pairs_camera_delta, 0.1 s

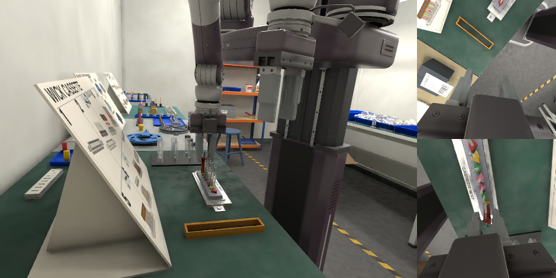R -10 50 686, -6 97 25, -97 0 -23, 22. L 116 -43 417, -6 97 24, 76 -11 64, 50. Base. Camera 284, 6 -97 -24

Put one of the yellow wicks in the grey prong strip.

R: position x=+1 y=-9 z=-2 | L: position x=+0 y=+0 z=+0 rotation rx=-0.1 ry=+0.0 rz=+0.0 | base forward=+0 left=+0 turn_left=+0.0
